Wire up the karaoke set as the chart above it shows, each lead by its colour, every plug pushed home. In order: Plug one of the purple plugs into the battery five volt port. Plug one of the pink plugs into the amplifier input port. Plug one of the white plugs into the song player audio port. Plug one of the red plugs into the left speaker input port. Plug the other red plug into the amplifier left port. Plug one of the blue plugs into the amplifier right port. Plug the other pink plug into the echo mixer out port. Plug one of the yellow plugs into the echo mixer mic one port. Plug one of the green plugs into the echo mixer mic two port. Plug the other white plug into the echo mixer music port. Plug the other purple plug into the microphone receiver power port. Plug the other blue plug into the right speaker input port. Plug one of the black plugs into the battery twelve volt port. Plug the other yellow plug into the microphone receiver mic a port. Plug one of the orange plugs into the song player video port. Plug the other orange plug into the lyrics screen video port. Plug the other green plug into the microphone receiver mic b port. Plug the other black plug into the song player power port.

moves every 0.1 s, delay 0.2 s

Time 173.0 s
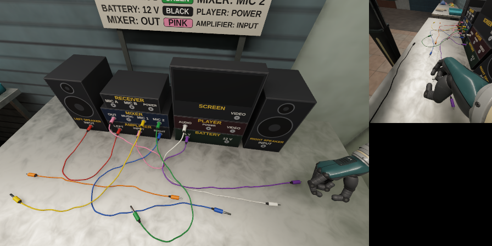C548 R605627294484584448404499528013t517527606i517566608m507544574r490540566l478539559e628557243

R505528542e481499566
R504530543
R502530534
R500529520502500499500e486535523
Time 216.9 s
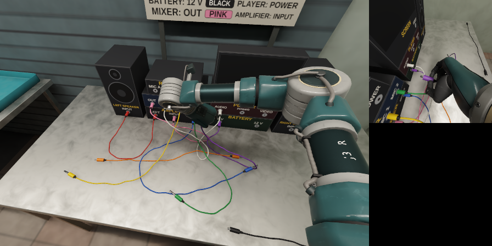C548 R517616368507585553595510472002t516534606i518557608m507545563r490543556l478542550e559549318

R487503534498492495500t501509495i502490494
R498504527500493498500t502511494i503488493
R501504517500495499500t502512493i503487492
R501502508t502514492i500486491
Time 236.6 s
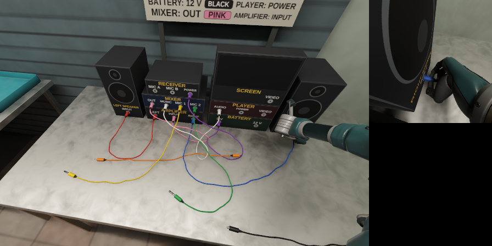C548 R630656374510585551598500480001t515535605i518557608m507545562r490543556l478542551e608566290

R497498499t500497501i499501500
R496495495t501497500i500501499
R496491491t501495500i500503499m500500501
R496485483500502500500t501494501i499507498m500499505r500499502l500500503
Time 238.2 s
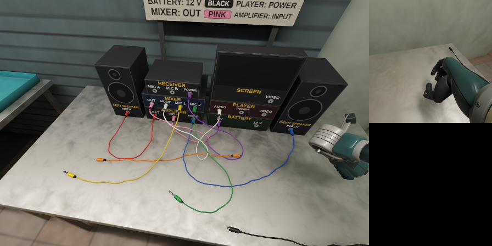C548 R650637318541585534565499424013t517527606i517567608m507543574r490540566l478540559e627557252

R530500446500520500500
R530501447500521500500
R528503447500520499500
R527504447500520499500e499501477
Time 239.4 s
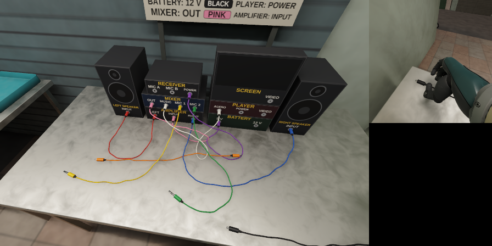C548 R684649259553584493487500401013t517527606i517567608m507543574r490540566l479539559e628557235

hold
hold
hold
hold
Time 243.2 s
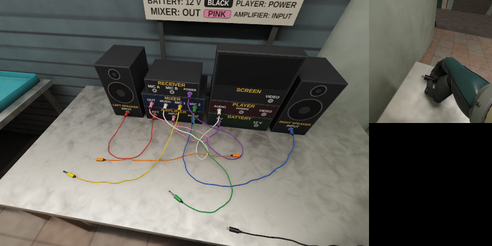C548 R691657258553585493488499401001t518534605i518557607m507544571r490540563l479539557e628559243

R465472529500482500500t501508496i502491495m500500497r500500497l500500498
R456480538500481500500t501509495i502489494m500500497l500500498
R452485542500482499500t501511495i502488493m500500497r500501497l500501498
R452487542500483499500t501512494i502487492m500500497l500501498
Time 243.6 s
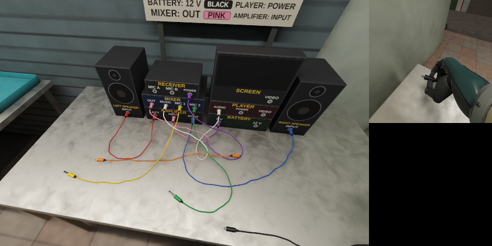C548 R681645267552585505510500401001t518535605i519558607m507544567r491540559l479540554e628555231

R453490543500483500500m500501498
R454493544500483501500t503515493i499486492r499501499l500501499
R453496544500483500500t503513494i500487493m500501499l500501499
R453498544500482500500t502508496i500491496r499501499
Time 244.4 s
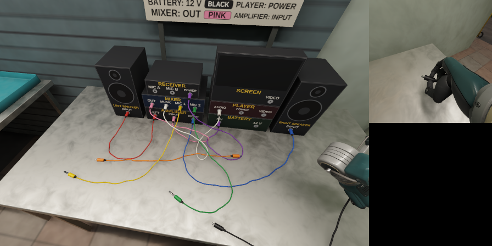C548 R640639306543585531559499419002t518534606i518557608m507545563r490542556l478542551e627559248

R454503543500483501500
R456507543500483501500
R457510543500483500500
R457512543500483500500t501508497e482510538
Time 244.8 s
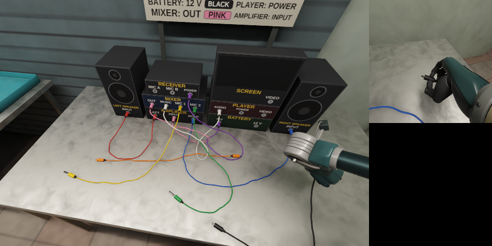C548 R620640325533585540577500437002t518534606i518557608m507545563r490543556l478542551e623563264

R457513544501483500500t501507497e479510538
R458514545501483500500e476511537
R462516546500483500500t501509496i502491495e475511534
R470518547500484500500t501511495i502489494
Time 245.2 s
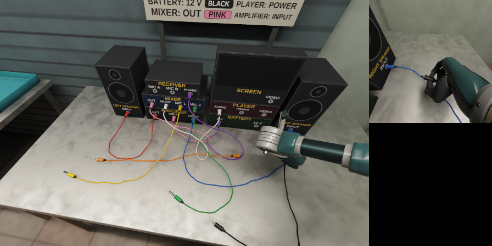C548 R601646344522585547591499458003t518534606i518557608m507545563r490543556l478542551e613568281

R481517545500487500500t501513494i502488493
R492515539500490501500t502514493i503487492
R498511530501493501500t502515492i503486491
R501506520501495500500
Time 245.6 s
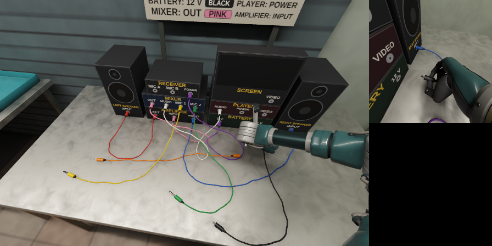C548 R590653364512586550598499479002t518534606i518557608m507545563r490543556l478542551e603572292

R502502512
R501500504500499500500t502513493i502487492
R500499500t501508496i501491495
Rt501506497i500493496
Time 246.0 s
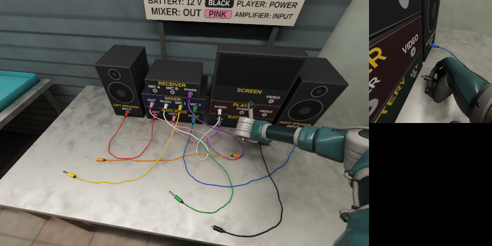C548 R590656373508586551599500485002t518535606i519557608m507545563r490543556l478542551e601573294

hold
Ri501493497
hold
R500499499
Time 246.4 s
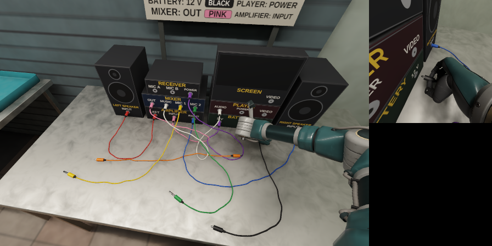C548 R590656373508586551599500485002t518534606i518557608m507545563r490543556l478542551e601573294

hold
hold
hold
R499499502501501500500
R499499505
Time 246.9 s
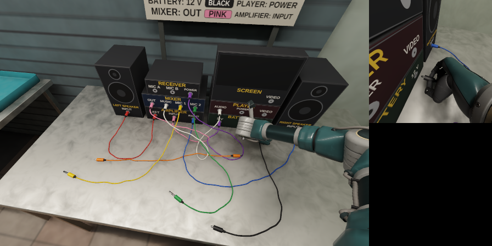C548 R591656373508586551599500485002t518534606i518557608m507545563r490543556l478542551e601573294

R499499505501502500500
R500499505
R500499504
R500499503
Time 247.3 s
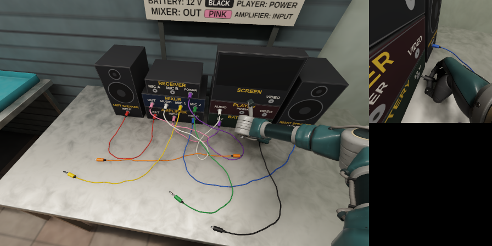C548 R591656375509585552598500483002t518534606i518557608m507545563r490543556l478542551e599574296

R500498502
R499498502
hold
R499499500
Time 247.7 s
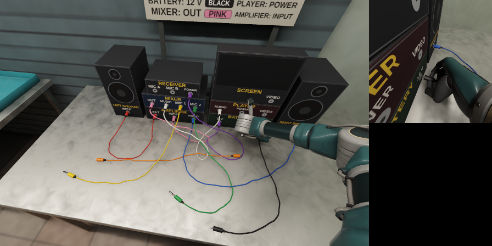C548 R591656377509585552598500483002t518534606i518557608m507545563r490543556l478542551e598574296

hold
hold
hold
R500498499
R500497500
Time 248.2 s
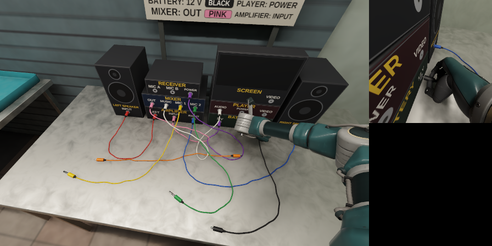C548 R591656377509585552598500483002t518534606i518557608m507545563r490543556l478542551e598574296

R500497502
R499497503
R499498504t502508496i502491495
R499498505t502509496i502490494
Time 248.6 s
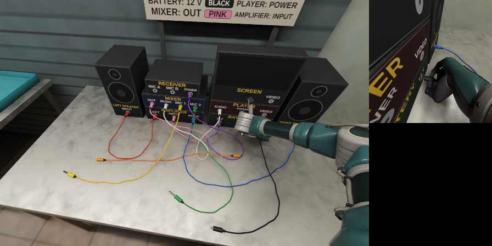C548 R591655378509585552598500483002t517534606i518557608m507545563r490543556l478542551e598574297

R500498506t503511495i502489493
R500498507t503512494i502488493
R500498508t503514493i503486492
R500498509
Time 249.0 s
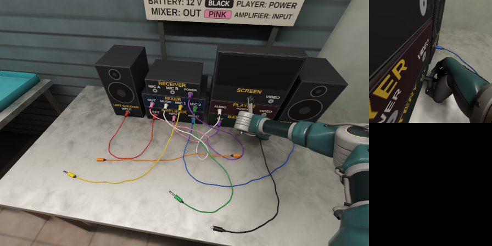C548 R591655380509585552598500483002t516534606i518557608m507545563r490543556l478542551e597574298

Rt503515492
hold
hold
hold
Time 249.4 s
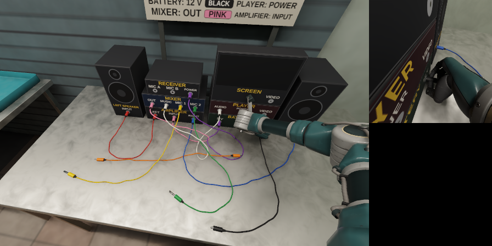C548 R592655381509585552598500483002t515535606i518557608m507545563r490543556l478542551e596574299

R498497504t504516492i503484491
R497497505i503484490
R497497506
R497497506
R497497506
R497497506
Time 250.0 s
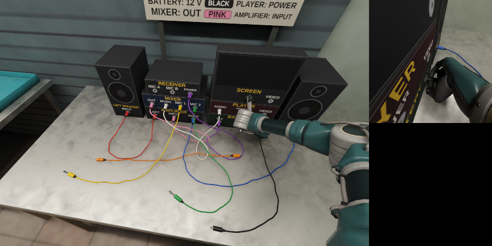C548 R591655382509585552598500482002t515535606i519558608m507545563r490543556l478542551e596575299

R497497506
hold
hold
R497498503t504512494i502487492
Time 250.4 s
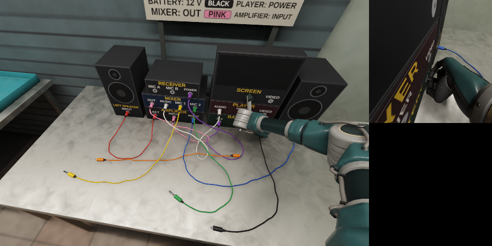C548 R591655382510585552598500482001t514535606i519558609m507545563r490543556l478542551e595575300

R497498501t501504498i500495498
R497499500500500500500t500499500i501500500
R496498500t500498500i501501500
R496495497t500497501i500501500
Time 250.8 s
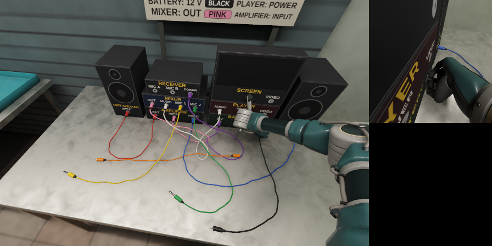C548 R591655382510585552598500482002t514535605i518559609m507545563r490543556l478542551e595575299

R496491492t500497500i500501499
R497486484500498500500t500495501i500506499m500499502r500499501l500499501
R497482478500496500500t502495501i499507498m500499505r500499502
R496478471500494500500t503497500i499505499m500500506r500498506l501498505
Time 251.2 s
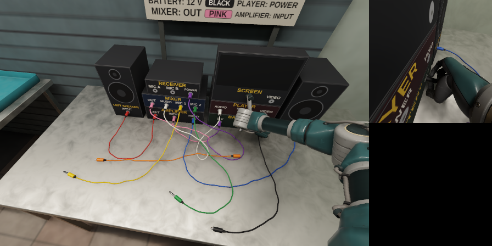C548 R590652378509585552599500483008t514531606i519562608m507545563r490543556l478541551e599572296

R494474466500491500500i499501500m500500506r500499504l501499504
R493472460500488500500m500500506r500499507l501498504
R494471457500486499500t501500500m500499505l500500504e530481464
R494474461500486499500r500499503
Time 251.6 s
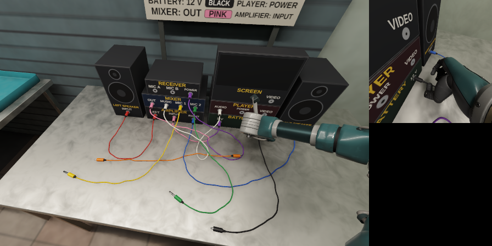C548 R588641364502585553600500496013t516528606i517567608m507544571r490541562l479539556e611566285

R494478468500488500500r500500502l500500502
R496482475500491500500
R497485481500493500500
R498492489
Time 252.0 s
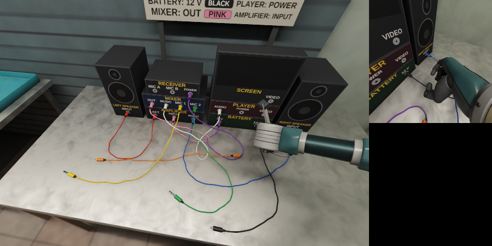C548 R586631351493585553599499514013t517528606i517567608m507543574r490540566l478539559e620560272

R499497496
hold
hold
B500501501
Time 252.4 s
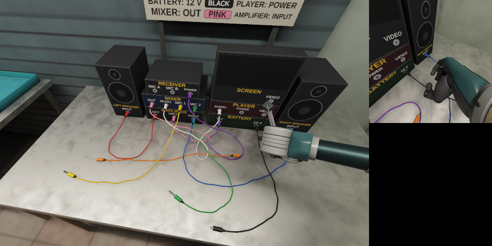C548 R585629348491585552599499517013t517528606i517567608m507543574r490540566l478539559e622559268

B502509511
B505523528
B508537545
B509546555
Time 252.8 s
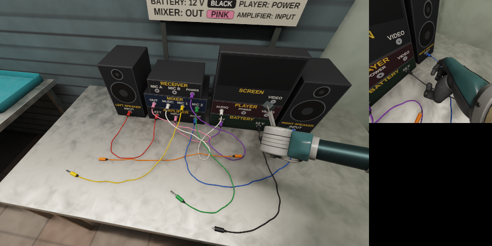C548 R584629348491585552599500517013t517528606i517567608m507543574r490540566l478539559e619559269

B509546555
B508538546
B505524530
hold
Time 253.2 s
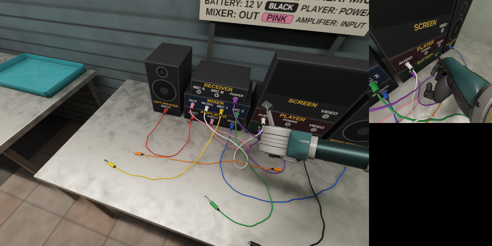C548 R586629348492585552599499517013t517528606i517567608m507543574r490540566l478539559e623559268

hold
hold
hold
hold
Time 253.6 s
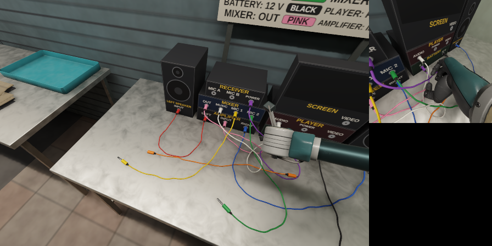C548 R586629348491585552599500517013t517528606i517567608m507543574r490540566l478539559e621559268

hold
hold
hold
R489501497500498500500
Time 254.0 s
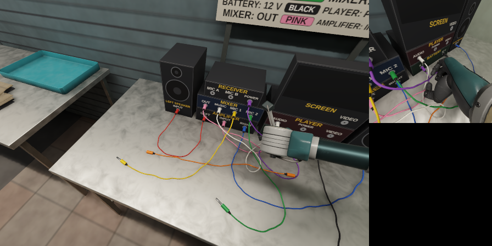C548 R585629348492585552599499517013t517528606i517567608m507543574r490540566l478539559e622559268

R477502496500497500500
R465502496500495500500
R457502496500494500500
R448504494500492500500
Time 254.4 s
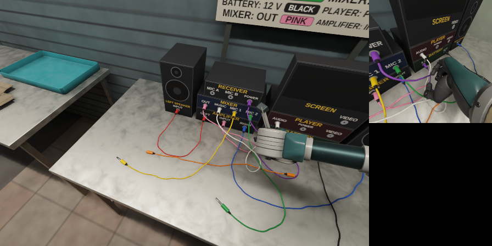C548 R577630347489585552598500521013t517528606i517567608m507543574r490540566l478539559e619561273

R442506493500491500500e475510535
R438506493500491500500e471510538
R437506494500491500500e467511538
R437507494500490500500e462513536
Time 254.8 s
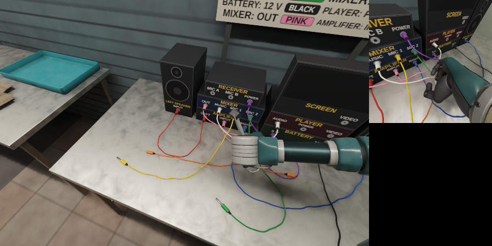C548 R552632345483585550594499533013t517528606i517567608m507543574r490540566l478539559e609565288

R436507493500490500500
R437506492500490501500e456506533
R439504492500490501500e449493534
R439504494500490500500e446491531
